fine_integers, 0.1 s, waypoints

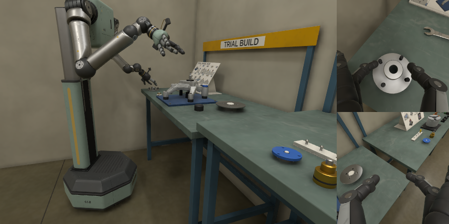R 610 -398 1114, 76 -35 -54, -43 -90 -1, 54, tips 0 -37 145, 23 102 129, 0 35 146, -23 102 130. L 367 462 842, 52 53 -67, 72 -70 1, 59, tips 0 39 145, 23 -98 133, 0 -38 147, -23 -102 129. Base. Camera 623 -1332 1088, -6 96 -28, 100 6 1
60979,-39834,111383,25289,-5702,13829,5385,0,-3677,14451,2303,10248,12906,0,3478,14607,-2303,10230,12952,36662,46173,84201,-24047,-10222,-10779,5948,0,3943,14495,2303,-9832,13292,0,-3775,14652,-2303,-10237,12914,0,0,0

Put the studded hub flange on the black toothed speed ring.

60949,-39778,111420,25366,-5621,13767,5373,0,-3712,14454,2303,10184,13023,0,3485,14612,-2303,10197,13016,36571,46023,83084,-24072,-10205,-10790,6004,0,4036,14536,2303,-10308,12837,0,-3810,14655,-2303,-10244,12899,1,21,-1
